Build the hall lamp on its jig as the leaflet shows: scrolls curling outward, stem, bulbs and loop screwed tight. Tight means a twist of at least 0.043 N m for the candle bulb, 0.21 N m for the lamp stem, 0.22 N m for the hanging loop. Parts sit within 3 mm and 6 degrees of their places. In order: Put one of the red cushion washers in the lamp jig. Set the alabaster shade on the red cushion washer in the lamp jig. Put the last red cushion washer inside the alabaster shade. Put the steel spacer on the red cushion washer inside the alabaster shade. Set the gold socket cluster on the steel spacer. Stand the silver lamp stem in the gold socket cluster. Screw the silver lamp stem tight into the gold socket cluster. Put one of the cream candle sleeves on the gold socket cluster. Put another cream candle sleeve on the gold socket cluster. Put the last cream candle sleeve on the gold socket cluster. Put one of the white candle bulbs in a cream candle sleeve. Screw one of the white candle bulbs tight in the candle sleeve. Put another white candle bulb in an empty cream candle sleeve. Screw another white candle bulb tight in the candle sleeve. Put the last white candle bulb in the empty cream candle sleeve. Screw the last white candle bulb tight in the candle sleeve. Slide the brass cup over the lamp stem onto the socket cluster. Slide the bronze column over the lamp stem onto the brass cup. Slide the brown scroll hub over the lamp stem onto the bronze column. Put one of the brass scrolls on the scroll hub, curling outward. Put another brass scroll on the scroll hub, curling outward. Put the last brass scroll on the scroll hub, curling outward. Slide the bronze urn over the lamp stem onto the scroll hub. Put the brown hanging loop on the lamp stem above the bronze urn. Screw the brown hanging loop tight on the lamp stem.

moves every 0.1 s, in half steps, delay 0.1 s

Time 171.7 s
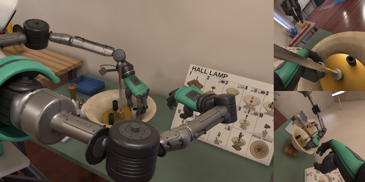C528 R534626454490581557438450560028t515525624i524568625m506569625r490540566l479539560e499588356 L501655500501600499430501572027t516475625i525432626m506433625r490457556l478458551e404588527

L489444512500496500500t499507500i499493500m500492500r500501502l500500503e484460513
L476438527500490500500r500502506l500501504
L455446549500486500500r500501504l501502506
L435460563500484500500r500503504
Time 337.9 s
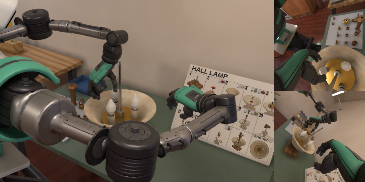C528 R534626453490581557438450560028t515525624i524568625m506569625r490540566l479539560e499588356 L472631495527595513594471519052t515486625i524419625m506418625r490459561l478460555e409576522

L417524575511478520500i500501500r500500502l500500502e447490543
L418540574509480518500r500500502e448474534
L423548570511480517500e455476527
L424556572510482515500r500500502l501500501e454500529
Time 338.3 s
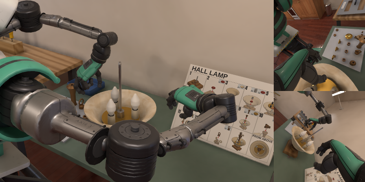C528 R534626454490581557438450560028t515525624i524568625m506569625r490540566l479539560e499588356 L454636511512596524593481532052t515487625i524420625m506419625r490459565l478460558e399571530

L426558573507484515500e451516532
L426558573506486513500e454522529
L426558570506488513500l500501501e455524527
L426558570506488513500r500501500e456522522
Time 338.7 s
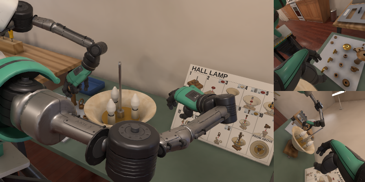C528 R534626454490581557438450560028t515525624i524568625m506569625r490540566l479539560e499588356 L438649527499596529590488542052t515487625i524420625m506419625r490459566l479460559e389573536

L424558572506488513500
L421556571506490511500
L420556570506490511500
L421552571503490510500
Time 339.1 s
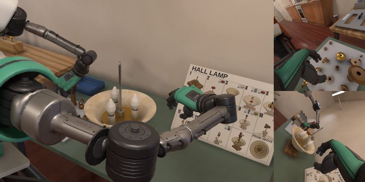C528 R534626453490581557438450560028t515525624i524568625m506569625r490540566l479539560e499588356 L421661542488594533587494549052t515487625i524420625m506419625r490460566l478461560e379579541

L424550572503492510500
L426546568503494507500
L433540560502494506500
L448528544501496504500
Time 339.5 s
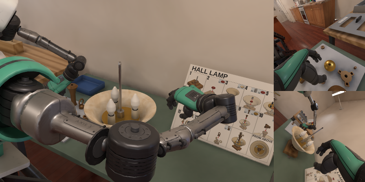C528 R534626454490581557438450560028t515525624i524568625m506569625r490540566l479539560e499588356 L404672557480592533584499554052t515487625i524420625m506419625r490460566l478461560e369584544

L466518531503498503500
L483508514e496498501
L495502504
hold
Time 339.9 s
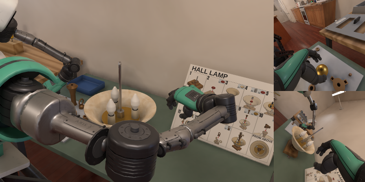C528 R534626454490581557438450560028t515525624i524568625m506569625r490540566l479539560e499589356 L398675563478591534583500555052t515487625i524420625m506419625r490460566l478461560e366586544

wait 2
Lt500503500i500496501m500499500r500500501
Lt500510501i499488502m500492501r500502512l501501504
Lt500519500i498480500m499483501r498487541l501500525
Lt500521498i497481498m498478500r496456553l497477546
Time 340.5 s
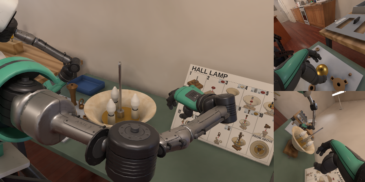C528 R534626454490581557438450560028t515525624i524568625m506569625r490540566l479539560e499589356 L398675563478591534583500555059t515490625i524415627m506417626r490461569l479462560e366586544

Lt500515498i498487497m498482499r497432540l492442540
Lt500508498r500452516l492437517
Lr501474500l496461499
Lr501490498l500483493
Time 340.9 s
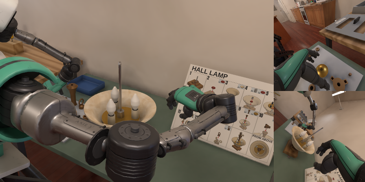C528 R534626454490581557438450560028t515525624i524568625m506569625r490540566l479539560e499589356 L398675563478591534583500555096t515511623i521395624m504394626r487403623l472413609e366586544

hold
hold
L500502500t500491501i500509501m500505499r500505500l500502501
L500504500t500485501i500514501m500510499r500511500l500507504
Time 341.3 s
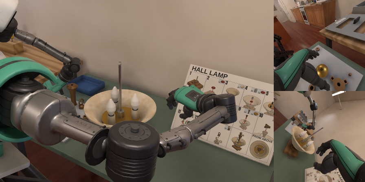C528 R534626454490581557438450560028t515525624i524568625m506569625r490540566l479539560e499589356 L398675563478591534583500555096t515512623i521394624m504394626r488393622l472396602e366586544

L499512498t500484501i500515501m500512500r500512500l500508504
L499522496t500494500i500505500m500513500r500512500
L500534497t500495500i500505500m500506500r500505500l500506503
L500540500m500505500r500505500l500506503
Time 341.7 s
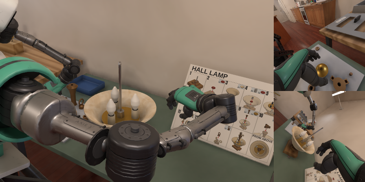C528 R534626453490581557438450560028t515525624i524568625m506569625r490540566l479539560e499589356 L398678562478591534583500555073t515496624i521410625m504406625r488406622l472404606e367588544

L500536500t500494500i500502500m500500501r500503500
L500526500t500491500i500503500m500502500
L499512498t500501500i500501500m500502500
Lt500503500
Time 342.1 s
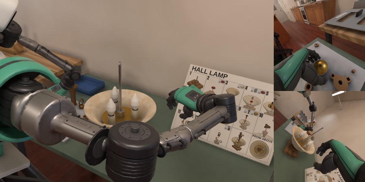C528 R534626454490581557438450560028t515525624i524568625m506569625r490540566l479539560e499589356 L398686562478591534583500555065t515491624i521412625m504410625r488411622l472410609e369592543

Li500499500
hold
Lt500497500i500503500m500503500r500503500l500502500
Lt500491500i500509500m500508500r500508500l500507500
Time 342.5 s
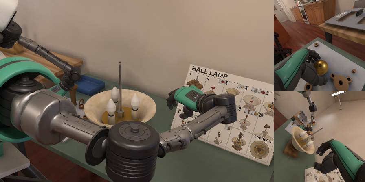C528 R534626453490581557438450560028t515525624i524568625m506569625r490540566l479539560e499589356 L398686562478591534583500555066t515493624i521413625m504412625r488412622l472410609e369592543

L500498500t500489500i500511500m500512500r500512500l500511500
Lt500495500i500502500m500501500r500506500l500505500
Lt500490499i500504499m500501499r500504500l500504500
Lt501484498i500507499m500501499
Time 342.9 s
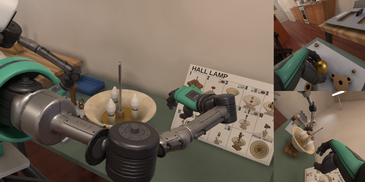C528 R534626454490581557438450560028t515525624i524568625m506569625r490540566l479539560e499589356 L398686562478591534583500555052t515486624i521420625m504420625r488422622l472420609e369592543

Lt501484498i500509499
Lt502484498i499512499m500505500r500503500l500503500
L500494500i499513499m500506500r500503500
L500480500500496500500r500503500
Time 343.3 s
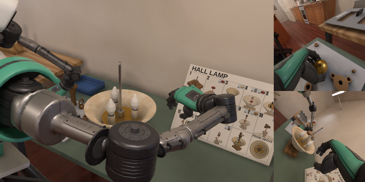C528 R534626454490581557438450560028t515525624i524568625m506569625r490540566l479539560e499589356 L398686562478591534583500555048t515483624i521419625m504420625r488424622l472423609e369592543

L504464499500488500500
L519446492500474500500t501484497
L536432484500462500500
L547426475500452500500
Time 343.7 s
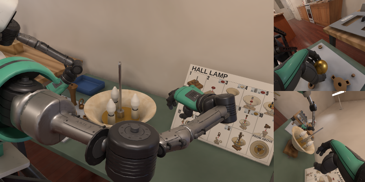C528 R534626454490581557438450560028t515525624i524568625m506569625r490540566l479539560e499589356 L400677561474591531575500566048t515483624i521420626m504421625r488426622l472424609e368590544

L552426468500448500500
L559426462500444500500
L563424457500440500500e523482497
L567422456500438500500e519474495
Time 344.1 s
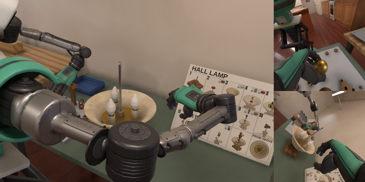C528 R534626454490581557438450560028t515525624i524568625m506569625r490540566l479539560e499589356 L412661553464591518544499590048t515483624i521420626m504421625r488426622l472424609e371587543

L570420459500438500500
L567422459500438500500
L563422460499438498500
L557420462499438498500
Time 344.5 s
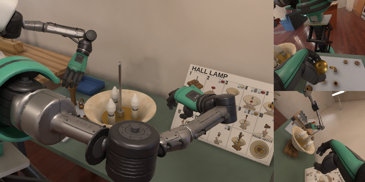C528 R534626453490581557438450560028t515525624i524568625m506569625r490540566l479539560e499588356 L426644543459591501500499600048t515483624i521420626m504421625r488426622l472424609e374582543

L555416463500436500500e477464500
L553414460500436500500e473460501
L551418458499436498500e466466502
L553422457499436498500e463476502
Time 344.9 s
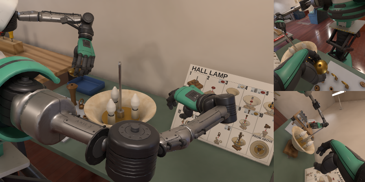C528 R534626454490581557438450560028t515525624i524568625m506569625r490540566l479539560e499588356 L438626534463591482455499589048t515483624i521420626m504421625r488426622l472424609e370575543

L556422457500436500500e464482501
L557424456500436500500e468474498
L559426455500434497500
L563426457500434497500
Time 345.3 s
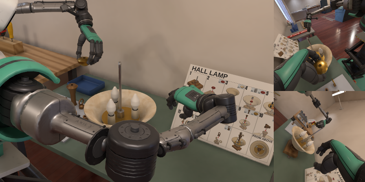C528 R534626454490581557438450560028t515525624i524568625m506569625r490540566l479539560e499588356 L451610524475591467419499559048t515483624i521420626m504421625r488426622l472424609e364570543

L568430457500434497500
L573436454500432497500e499440480
L575444447500430500500
L576454441500428500500
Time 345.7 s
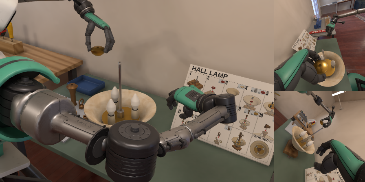C528 R534626454490581557438450560028t515525624i524568625m506569625r490540566l479539560e499588356 L466596514494591460401499514048t515483624i521420626m504421625r488426622l472424609e361560540

L576468438502428499500e529404443
L567492446503430497500e535396425
L553514460503438497500e537410421
L531526478500456497500e528448446
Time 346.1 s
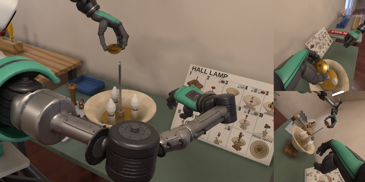C528 R534626453490581557438450560028t515525624i524568625m506569625r490540566l479539560e499588356 L482591503514591462407499464048t515483624i521420626m504421625r488426622l472424609e367541529

L512530493500474497500e517480476
L503520500e508494494
Le503498497
Lt502484497
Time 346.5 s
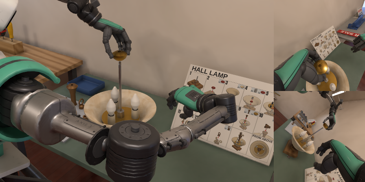C528 R534626454490581557438450560028t515525624i524568625m506569625r490540566l479539560e499588356 L485596501521591465414500449048t515483624i521420626m504421625r488426622l472424609e372534522

L499500498
hold
L501504502501500502500
L501510502e508508507
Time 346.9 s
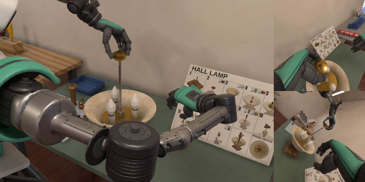C528 R534626453490581557438450560028t515525624i524568625m506569625r490540566l479539560e499588356 L485596501521591465414500449048t515483624i521420626m504421625r488426622l472424609e372534522

L501514502501500502500e508512509
L501512502e506510508
L500512500e505508506
L500508500e502506506
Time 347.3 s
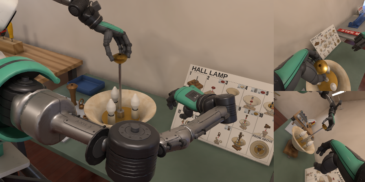C528 R534626454490581557438450560028t515525624i524568625m506569625r490540566l479539560e499588356 L486599501520592466414499449048t515483624i521420626m504421625r488426622l472424609e373536523

L500506500
hold
hold
hold
L498514501
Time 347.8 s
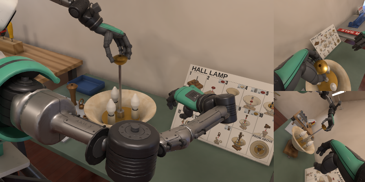C528 R534626453490581557438450560028t515525624i524568625m506569625r490540566l479539560e499588356 L486600501520592466414500449048t515483624i521420626m504421625r488426622l472424609e373537524

L498532501
L498552501
L498564501e516522513
L498572501e519530518
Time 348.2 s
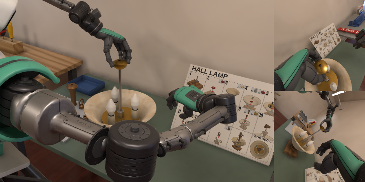C528 R534626453490581557438450560028t515525624i524568625m506569625r490540566l479539560e499588356 L485606501520592466414500449048t516484624i521421626m504421625r488426622l472424609e375537524

L499574498e520540525
L497574497e520552530
L499572498e519550526
L500572500
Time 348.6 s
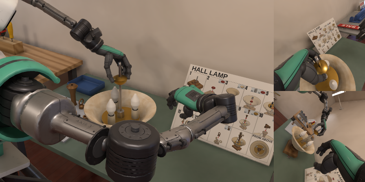C528 R534626453490581557438450560028t515525624i524568625m506569625r490540566l479539560e499588356 L485622501520592466414499449048t516483624i521421626m504421625r488426622l472424609e379546529

L500570500
L498568501
L498564501
L500556503e518538509
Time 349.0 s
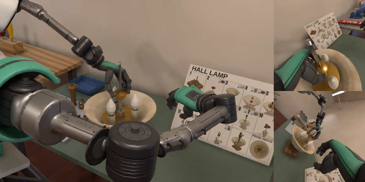C528 R534626453490581557438450560028t515525624i524568625m506569625r490540566l479539560e499588356 L485638501520592466414499449048t516483624i521421626m504421625r488426622l472424609e383555533

L501550502e515530506
L500540500e511530507
L498530501
L498514501
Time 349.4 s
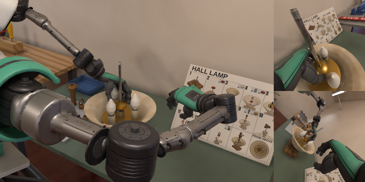C528 R534626453490581557438450560028t515525624i524568625m506569625r490540566l479539560e499588356 L485649501520592466414499449048t516484624i521421626m504421625r488426622l472424609e386563535

Lt500483497m500505498
hold
hold
Lt500492499i500506499m500502499
L500498500t501500500i500500501m500500501
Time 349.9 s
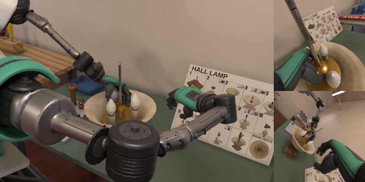C528 R534626453490581557438450560028t515525624i524568625m506569625r490540566l479539560e499588356 L485651501520592466414500449048t516484624i521421626m504421625r488426622l472424609e386565535

Lt500501500i500499500m500499501r500499500l500499500
L500494500t500501500i500498500m500498500r500498500l500498500
L502482499t500502500i500498500m500498500r500497500l500497500
L503464497t500502500i500497500m500497500r500496500l500496500
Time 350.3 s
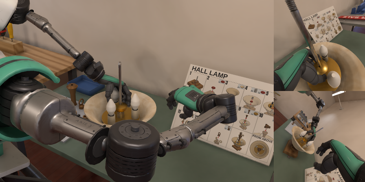C528 R534626454490581557438450560028t515525624i524568625m506569625r490540566l479539560e499588356 L485650501520592466414499449052t516486624i521418626m504419625r488425622l472423609e386564535

L500442497t500503500
L494428502t500503500i500500499m500499500r500493500l500494500
L486434514496506498500e457476507
L474450531492512496500t499501500e440492518
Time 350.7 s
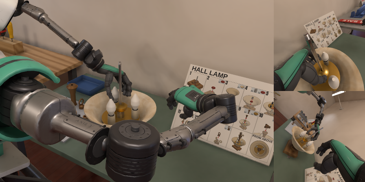C528 R534626453490581557438450560028t515525624i524568625m506569625r490540566l479539560e499588356 L485637502520592466414500449057t516489624i521417625m504417626r488419622l472417609e383557534

L454472558489514496500e418522533
L441488579491516495500e401546539
L432510591491516495500e400562535
L431522592492514496500
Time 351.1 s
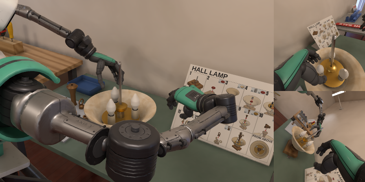C528 R534626454490581557438450560028t515525624i524568625m506569625r490540566l479539560e499588356 L475632515520588457409500458057t515490624i521417625m504417626r488416622l472415609e367561540

L431530589492512496500
L432534588492512496500
L430540585493512498500
L432540584493512498500e449548495
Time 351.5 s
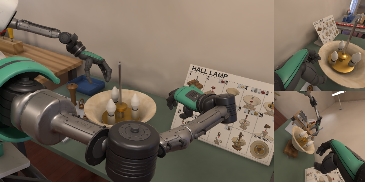C528 R534626453490581557438450560028t515525624i524568625m506569625r490540566l479539560e499589356 L460639534518585450406500466057t515490624i521417625m504417626r488416622l472415609e348577544

L432542584493510498500e468538495
L431542587496510498500
L431544587494510499500
L432540588494508499500
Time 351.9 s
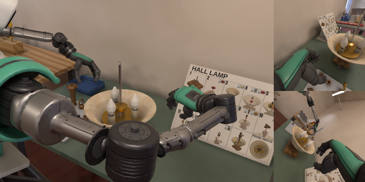C528 R534626453490581557438450560028t515525624i524568625m506569625r490540566l479539560e499588356 L445648552515582445404500473057t515490624i521417625m504417626r488416622l472415609e340587543

L430540588496508498500
L428538586496508498500
L433532580496506498500
L443524572497504500500e527532501
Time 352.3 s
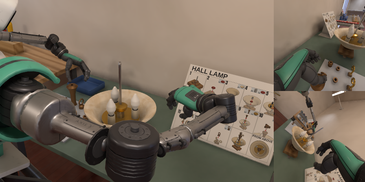C528 R534626454490581557438450560028t515525624i524568625m506569625r490540566l479539560e499588356 L430656571513580441402500479057t515490624i521417625m504417626r488416622l472415609e340593542

L458518552498504501500e527530501
L472512533e520524499
L487504516
hold
